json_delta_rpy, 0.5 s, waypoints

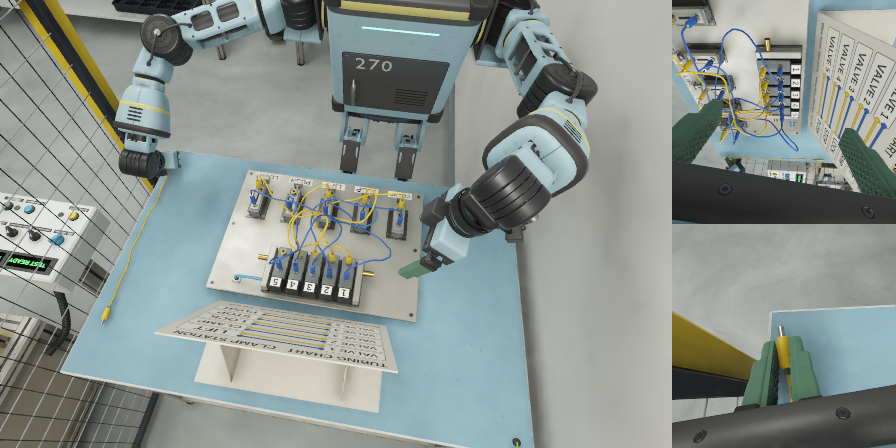R 262 -637 22, -69 -14 -71, -19 98 -1, 11. L 620 74 340, -9 -37 -93, 97 -25 1, 110. Base. Camera 943 -26 911, -51 -7 -86, -15 99 1

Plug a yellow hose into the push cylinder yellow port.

{"right": {"position": {"x": 33.3, "y": 60.6, "z": 129.5}, "rotation": {"roll": 5.4, "pitch": -21.9, "yaw": 16.1}, "grip": 0.00}, "left": {"position": {"x": -0.5, "y": 0.8, "z": 0.1}}}
